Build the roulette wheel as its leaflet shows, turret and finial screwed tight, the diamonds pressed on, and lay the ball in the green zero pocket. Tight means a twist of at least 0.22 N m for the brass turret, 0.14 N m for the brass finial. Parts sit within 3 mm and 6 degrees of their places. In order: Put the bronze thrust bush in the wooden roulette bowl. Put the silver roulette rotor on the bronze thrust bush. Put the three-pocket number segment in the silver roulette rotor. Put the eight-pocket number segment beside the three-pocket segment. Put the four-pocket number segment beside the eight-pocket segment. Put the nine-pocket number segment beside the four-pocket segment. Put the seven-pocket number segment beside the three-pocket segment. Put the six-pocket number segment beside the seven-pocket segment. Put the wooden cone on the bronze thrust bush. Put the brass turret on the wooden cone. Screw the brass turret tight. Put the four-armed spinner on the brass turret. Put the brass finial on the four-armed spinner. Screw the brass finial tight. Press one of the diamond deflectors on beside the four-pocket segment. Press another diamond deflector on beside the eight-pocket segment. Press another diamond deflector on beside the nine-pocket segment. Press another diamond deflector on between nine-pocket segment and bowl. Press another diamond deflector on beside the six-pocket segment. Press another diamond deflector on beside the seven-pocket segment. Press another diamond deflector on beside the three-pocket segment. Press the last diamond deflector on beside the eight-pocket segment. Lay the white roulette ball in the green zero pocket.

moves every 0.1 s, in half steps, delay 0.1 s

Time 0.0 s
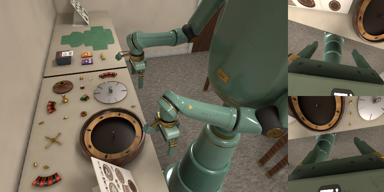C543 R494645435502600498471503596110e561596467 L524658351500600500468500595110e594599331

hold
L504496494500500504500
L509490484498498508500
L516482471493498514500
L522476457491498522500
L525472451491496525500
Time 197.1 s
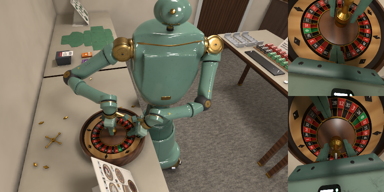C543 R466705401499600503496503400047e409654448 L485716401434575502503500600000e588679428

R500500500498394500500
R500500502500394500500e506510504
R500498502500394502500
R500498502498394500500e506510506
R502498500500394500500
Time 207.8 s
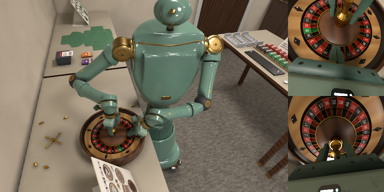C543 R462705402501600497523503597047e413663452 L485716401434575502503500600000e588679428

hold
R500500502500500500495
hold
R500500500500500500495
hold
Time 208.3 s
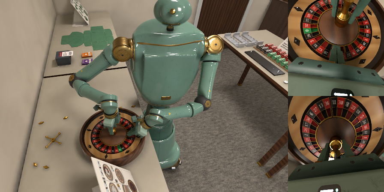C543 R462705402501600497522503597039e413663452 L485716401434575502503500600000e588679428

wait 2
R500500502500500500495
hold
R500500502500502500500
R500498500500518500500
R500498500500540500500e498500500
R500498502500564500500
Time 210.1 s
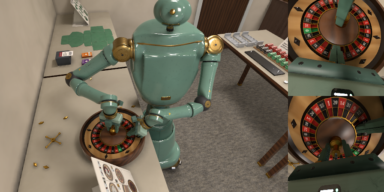C543 R465705403497600499595503468037e410658449 L485716401434575502503500600000e588679428

R500498502500592500500e498494496
R500498502500594500500
R502498502500594500500
R502498500500592500500e498494496
R502498500500592500500
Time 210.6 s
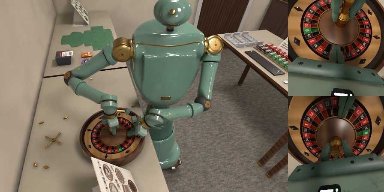C543 R466706402497600502528503404037e409655448 L485716401434575502503500600000e588679427

R502498502500594500500
R500498502500594500500e498494498
R502498502500594500500
R502498502500592500500
R502498500500592498500e498496498
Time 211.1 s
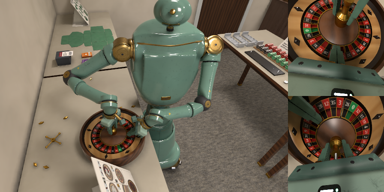C543 R466706400499600503451503413037e409654447 L485716401434575502503500600000e588679428

R502498500500592498504
R502498500500594500500
R502498500500594500500e498494498
R502498500500594500500
R500498500500592500500
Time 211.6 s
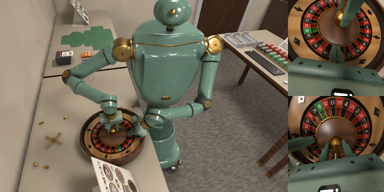C543 R464706399502600502401503490037e408652447 L485716401434575502503500600000e588679428

R500498500500592500500e498496500
R500498500500594500500
R500498500500594500500
R500498500500592500500e498498500
R500498500500582500500
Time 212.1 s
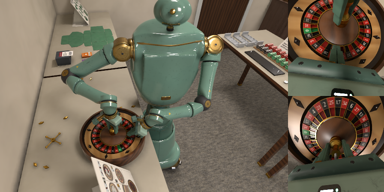C543 R462706400503600500429503570037e407651446 L485716401434575502503500600000e588679428

R500498500500566500500
R500498500500540500500
R500498500500516500500
hold
hold
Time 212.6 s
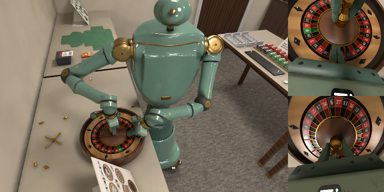C543 R462706400503600498463503593037e407650446 L485716401434575502503500600000e588679428

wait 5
R500498500500500500515
R500498500500500500509
hold
hold
hold
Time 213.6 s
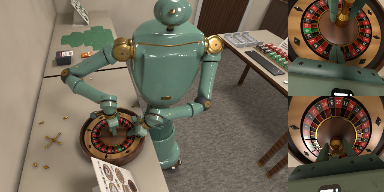C543 R462705400503600498463503593046e407650446 L485716401434575502503500600000e588679428

hold
R500500502500494500500
R500500502500470500500
R502500502500444500500
R502498500500420500500e504508502
R500498500500404500500
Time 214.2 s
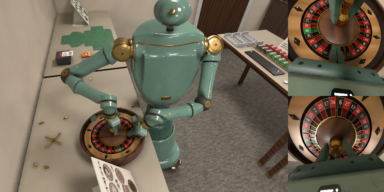C543 R462706400503600499437503578046e407650446 L485716401434575502503500600000e588679428

R500500500500396500500
R500500500500394500500e502508502
R500500500500394500500
R500500502500394500500
R500498502498394500500e502508504
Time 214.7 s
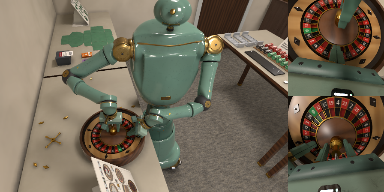C543 R464706399503600503400503492046e408652447 L485716401434575502503500600000e588679428

R500498500498394500500
R500500500500396500500
R500500500500394500500e506508502
R500500502500394500500
R500498502500396502500
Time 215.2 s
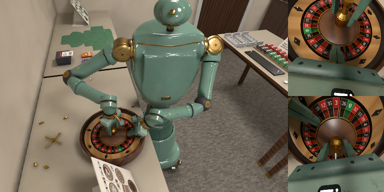C543 R466706400501600504444503417046e408654447 L485716401434575502503500600000e588679427

R500498500500394502500e504510502
R502500500500394500500
R500500502500394500500
R500500500500394500500e504508506
R500498500500394500500
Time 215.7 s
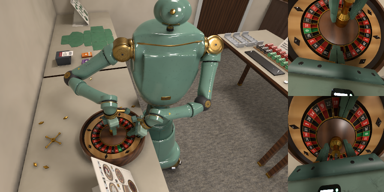C543 R466706402497600502548503412046e409655448 L485716401434575502503500600000e588679428

R500500500500396500500e504512506
R500500500500394500500
R500498500500394500500e504510506
R500498500498396500500
R502500502500396500500e506512508
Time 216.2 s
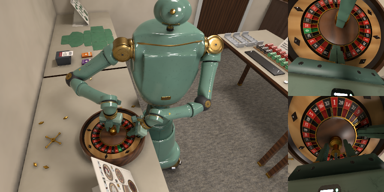C543 R464705403497600499600503492046e410658449 L485716401434575502503500600000e588679428

R502500502500396500500
R500500500500398500500e504512506
R500498500500414500500
R500498502500434500500
R500498502500464500500
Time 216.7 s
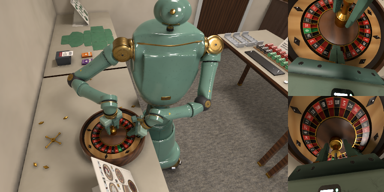C543 R463705403499600497569503572046e412661450 L485716401434575502503500600000e588679428

hold
hold
R500500500
hold
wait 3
R502500500500500500495
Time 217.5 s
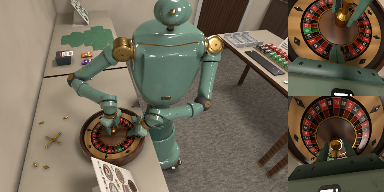C543 R462705403500600497562503579046e412660451 L485716401434575502503500600000e588679428

hold
R500498500500500500495
hold
R500498502500500500495
hold
R500498502500500500495
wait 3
R500498502500504500500
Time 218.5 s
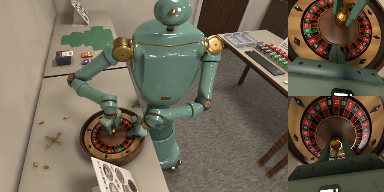C543 R462706403500600497562503579037e412661451 L485716401434575502503500600000e588679428

R500498502500522500500e502502502
R500498502500546500500
R500498502500568500500
R500498502500582500500e494492496
R500498502500590500500
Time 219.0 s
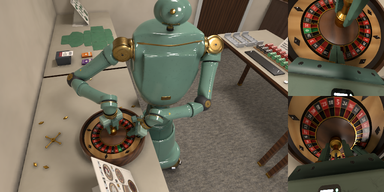C543 R463706403498600497587503549037e411660450 L485716401434575502503500600000e588679428

R500498502500590500500
R500498502500590500500e496492498
R500498502500590500500
R500498502500590500500
R500500502500590500500e496494496
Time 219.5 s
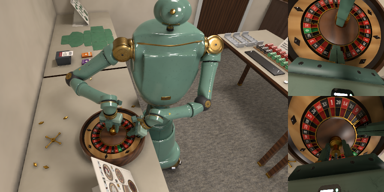C543 R465706403497600499594503467037e410658450 L485716401434575502503500600000e588679428

R500500502500590500500
R502500502500590500500
R502500502500590500500e500496498
R502498502500588500500
R502498502500576500500
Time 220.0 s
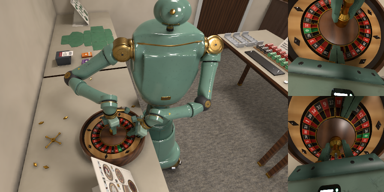C543 R466706402497600502538503408037e409656448 L485716401434575502503500600000e588679428

R502498502500558498500
R502498502500532498500
hold
hold
R502498500500538500500e502504500
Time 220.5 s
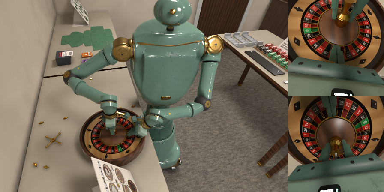C543 R466706401498600502503503400037e409654448 L485716401434575502503500600000e588679428

R502500500500578500500
R502500500500592500500
R502500500500588500500e498498498
R500498500500556500504
hold
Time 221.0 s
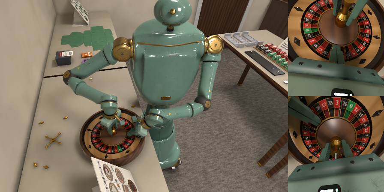C543 R466706400500600504445503416036e409654447 L485716401434575502503500600000e588679428

hold
R500498500500502500500
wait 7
R500498502500502500492
hold
R500498500500510500500
R500498500500518500500
R500498500500520500500
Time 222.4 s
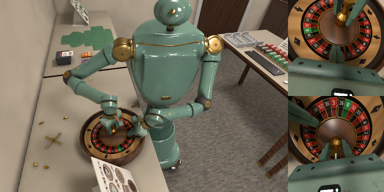C543 R466706399500600504437503422036e409654447 L485716401434575502503500600000e588679428

R500498500500518500500
R500498502500514500500
hold
hold
hold
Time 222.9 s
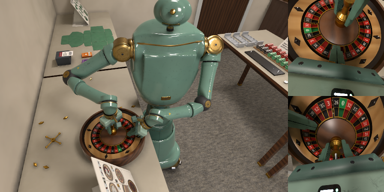C543 R466706399501600504428503430036e408653447 L485716401434575502503500600000e588679428

hold
hold
hold
hold
R500498500500502500514
R500498500500502500510
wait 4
R500486502
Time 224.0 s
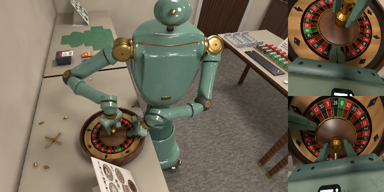C543 R465706399501600504428503431046e408653447 L485716401434575502503500600000e588679428

R502470502
R502448500
R496428500
R478420499e478436497
R460428498500502500500
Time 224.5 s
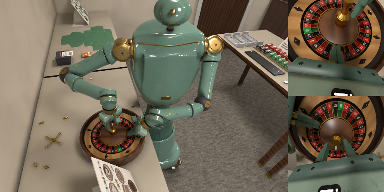C543 R465695399500600503428503431046e406646444 L485716401434575502503500600000e588679428

R444458499500508500500
R436488498502512500500
R432500494500510500500e495318512
R420502491498512500500
R402502490498516500500
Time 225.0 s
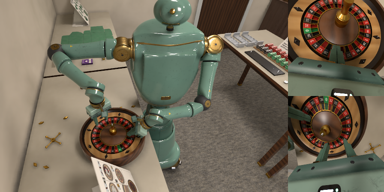C543 R451686399500600504423503436046e400612448 L485716401434575502503500600000e588679428

R394502494498516498500
R394506496500516500500
R396510496500516500500
R398516494500516500500
R402526494500516502500
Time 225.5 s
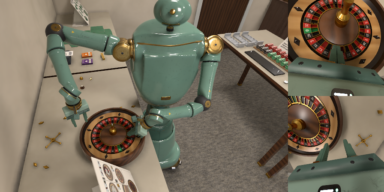C543 R423688397502600503415503448046e403594455 L485716401434575502503500600000e588679428

R406536499500514502500
R408544499500514502500
R408546499500514502500
R414544497500514500500
R422542498500514500500
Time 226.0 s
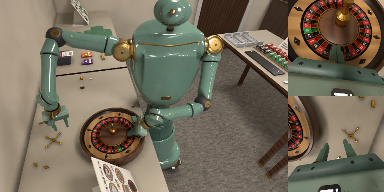C543 R399696396502600503409503459046e401601455 L485716401434575502503500600000e588679428

R434542496500512502500
R446542499500510502500
R468542500
R486540499
R498532500
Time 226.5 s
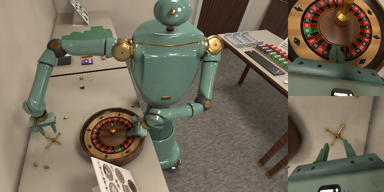C543 R379709395502600502405503469046e399613452 L485716401434575502503500600000e588679428

R502522500
hold
R502504500
hold
hold
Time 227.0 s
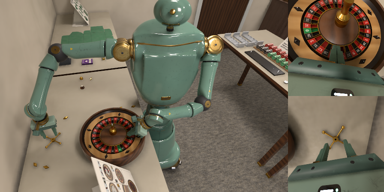C543 R378714395502600502405503469046e399618451 L485716401434575502503500600000e588679428

hold
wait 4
R502506500
R502516500
R500526500
R500530500
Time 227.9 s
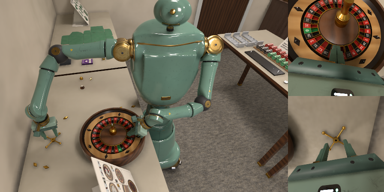C543 R379716395502600502405503469046e399619451 L485716401434575502503500600000e588679428

R500530500
R502526500
R502520502
R500514502
hold
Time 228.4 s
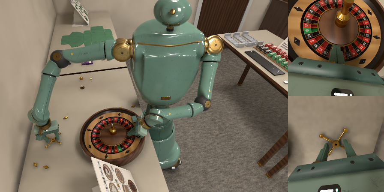C543 R379723395502600502405503469046e400626450 L485716401434575502503500600000e588679428

hold
hold
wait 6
R500500500500500500493
hold
R502498500500500500493
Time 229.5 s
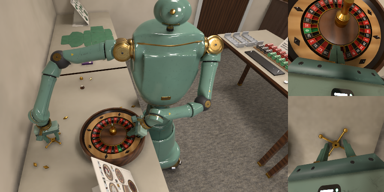C543 R379724395502600502405503469039e400627449 L485716401434575502503500600000e588679428

hold
R500498502500500500493
hold
R500500500500500500493
hold
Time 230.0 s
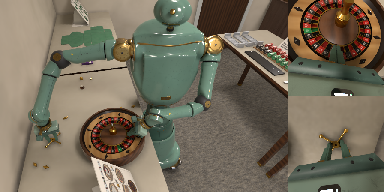C543 R379724395502600502405503469027e400626450 L485716401434575502503500600000e588679428

hold
hold
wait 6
R500488502
R500476502
R502456500
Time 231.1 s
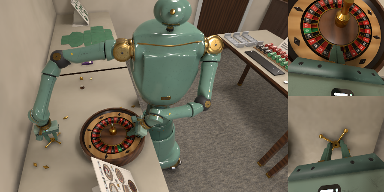C543 R379723395502600502405503469027e400626450 L485716401434575502503500600000e588679428

R504440500
R516432501500496500500
R530432502500492500500
R548438503500486500500
R560450503502480498500
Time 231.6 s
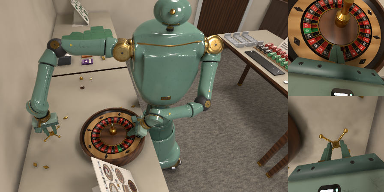C543 R383707395501600502406502465027e400612452 L485716401434575502503500600000e588679428

R566458504502478498500
R564462504500480498500
R556466503500482498500
R548470503500484498500
R540476500500488500500
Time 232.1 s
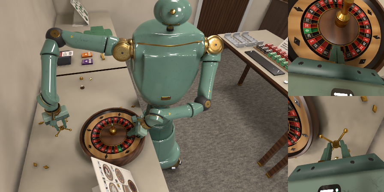C543 R400696396501600503414502449027e401600455 L485716401434575502503500600000e588679428

R532480500500490500500e502494506
R522486501
R514490503500496500500
R508494500
hold
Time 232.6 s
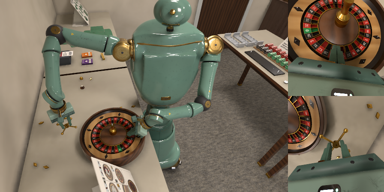C543 R407692396501600503418502443027e402597457 L485716401434575502503500600000e588679427

hold
hold
Re496510506
Re491524516
Re491532520
Re491532518
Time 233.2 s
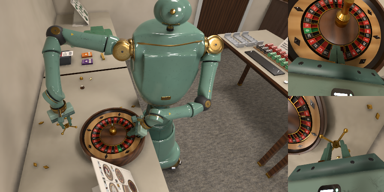C543 R407692396501600503418502443027e401599458 L485716401434575502503500600000e588679428

Re493532516
Re493530514
Re495530514
R500498500500500500500e495526512
Re497528510
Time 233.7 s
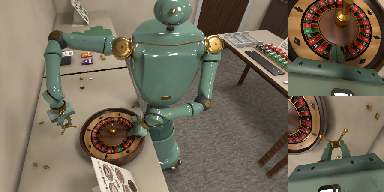C543 R406692396501600503418502443027e399607463 L485716401434575502503500600000e588679428

Re497524510
Re497526510
Re497524510
Re500524508
Re500524508
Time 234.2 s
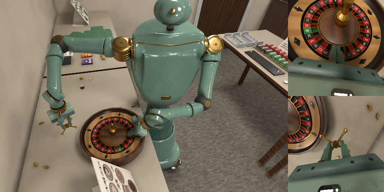C543 R407692396501600503418502443027e398615466 L485716401434575502503500600000e588678428

Re500526508
Re500526508 Le500496506
Re500526508
Re502526506
Re502530508 Le502498502
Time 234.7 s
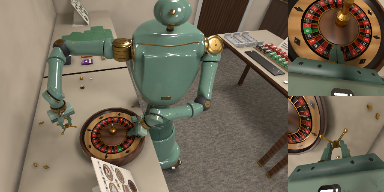C543 R406692396501600503418502443027e398621468 L485716401434575502503500600000e588679428

Re504532506
Re504530504
Re506538506
Re506540506
Re508542504
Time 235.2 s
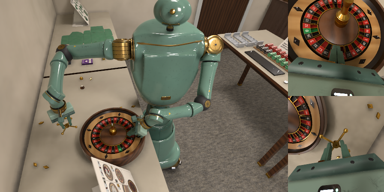C543 R407692396501600503418503443027e399630470 L485716401434575502503500600000e588679428

Re510544505
hold
hold
hold
hold
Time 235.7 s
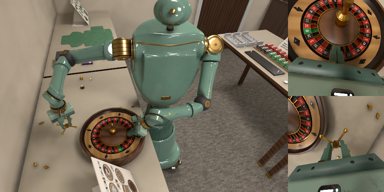C543 R407692396501600503418502443027e401638470 L485716401434575502503500600000e588679428

R512494501500496500500
R526490501500492500500
R546486503500488500500e494478494
R562480502500484500500e491464487
R574478502500480498500e491460481
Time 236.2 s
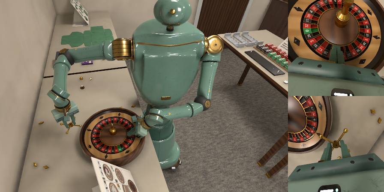C543 R414690396500600503422502437027e400635470 L485716401434575502503500600000e588679428

R582478505502476498500
R584480507502476498500
R586482505500476498500
R586488505500476498500
R586494505500476500500
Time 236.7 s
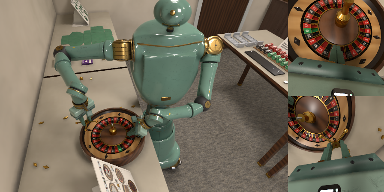C543 R436685397500600503437503422027e399627463 L485716401434575502503500600000e588680428

R584498507500476500500
R580500507500478498500
R572500504500480498500
R564498504500482498500
R552498503500486498500
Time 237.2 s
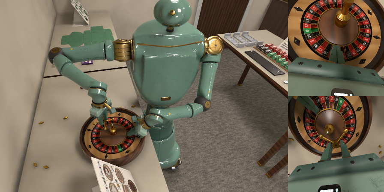C543 R457685399499600504455503411027e400621447 L485716401434575502503500600000e588680428

R542498502500488500500
R530498502500492500500
R520498501500494498500
R510500503
hold
